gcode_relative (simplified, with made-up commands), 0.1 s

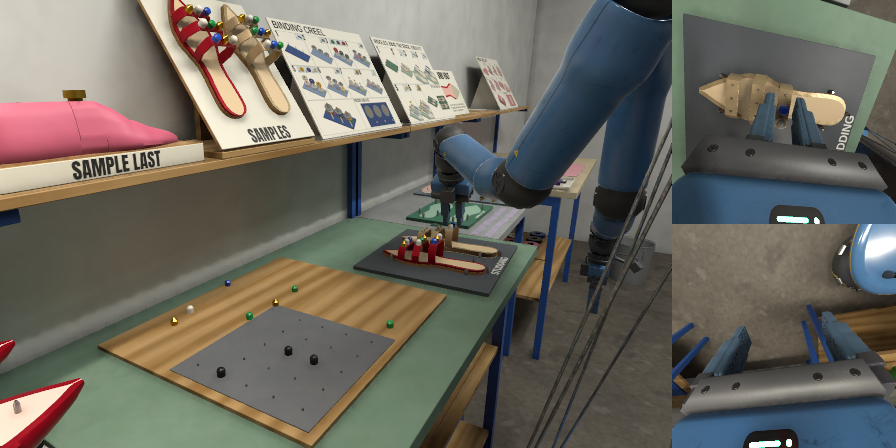R 101 -539 646, 0 0 -100, 0 100 0, 94. L 445 -263 910, 2 -34 -94, -100 -4 0, 25. Base. Camera 82 894 1243, 51 -81 -28, -85 -53 0

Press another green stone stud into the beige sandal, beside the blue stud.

T2 G91 G1 X5.9 Y11.5 Z4.6 A0.0 B-0.1 C1.0 S25.0
